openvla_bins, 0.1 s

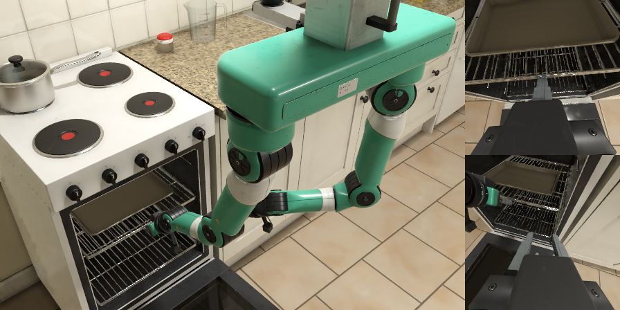R -35 182 1468, -65 19 73, 59 -48 65, 40. L -275 244 1510, -48 26 84, 74 -39 55, 0. Base. Camera 1643, 0 -81 -59

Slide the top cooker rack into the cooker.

128 128 128 128 128 128 126 125 126 131 128 128 128 0 128 128 128
